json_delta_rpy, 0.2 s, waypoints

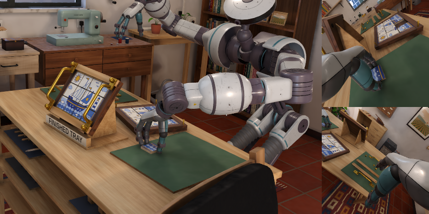R 559 -430 295, 0 0 -100, 98 21 0, 119, tips 21 -14 152, 30 130 154, 6 130 155. L 841 309 28, 1 -1 -100, -18 98 -1, 61, tips 21 -17 153, 30 -98 155, 6 -99 154. Base. Camera 1640 1587 693, -51 -79 -32, -85 52 8

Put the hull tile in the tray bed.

{"right": {"position": {"x": 1.2, "y": 0.2, "z": -0.3}, "thumb": {"thumb_x": 0.0, "thumb_y": 0.1, "thumb_z": 0.0}, "index": {"index_x": 0.0, "index_y": -0.1, "index_z": 0.0}, "middle": {"middle_x": 0.0, "middle_y": -0.1, "middle_z": 0.0}}, "left": {"position": {"x": 0.1, "y": -0.2, "z": -2.4}, "rotation": {"roll": 0.0, "pitch": 0.1, "yaw": 0.1}, "thumb": {"thumb_x": -0.1, "thumb_y": -0.1, "thumb_z": -0.4}, "index": {"index_x": 0.0, "index_y": -0.3, "index_z": 0.0}, "middle": {"middle_x": 0.0, "middle_y": 1.1, "middle_z": 0.0}}, "base": {"forward": 0.0, "left": -0.1, "turn_left": 0.0}}
